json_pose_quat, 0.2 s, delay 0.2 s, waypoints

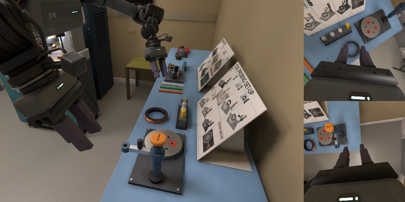R 403 -437 296, 44 10 -89, 9 -99 -6, 35. L 463 70 221, 37 -43 -83, -64 -76 11, 36. Base. Camera 569 -659 532, -16 84 -52, 98 21 3
{"right": {"position": [0.403, -0.437, 0.296], "rotation": [0.041, -0.973, -0.037, -0.226], "gripper": 0.035}, "left": {"position": [0.463, 0.070, 0.221], "rotation": [0.147, 0.903, -0.314, 0.255], "gripper": 0.036}, "base": [0.000, 0.000, 0.000]}

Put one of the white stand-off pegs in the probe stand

{"right": {"position": [0.417, -0.405, 0.264], "rotation": [0.034, -0.972, -0.039, -0.229]}, "left": {"position": [0.526, 0.113, 0.169], "rotation": [0.082, 0.942, -0.199, 0.256]}}
